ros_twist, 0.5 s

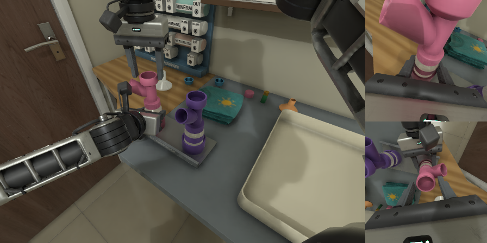R 523 -90 190, -1 0 -100, 52 86 0, 57. L 522 -89 61, 74 -52 -44, -58 -82 -1, 51. Base. Head -21 43. Camera 117 -30 394, 68 -26 -68, -36 -93 0

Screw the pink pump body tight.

right_twist: {linear: {x: 0.001, y: 0.000, z: 0.000}, angular: {x: 0.02, y: -0.01, z: 2.05}}
right_gripper: {position: 0.057}
left_twist: {linear: {x: 0.000, y: 0.000, z: 0.000}, angular: {x: 0.00, y: 0.00, z: 0.00}}
left_gripper: {position: 0.041}
cmd_vel: {linear: {x: 0.000, y: 0.000}, angular: {z: 0.000}}
head: {pan: 0.00, tilt: 0.00}
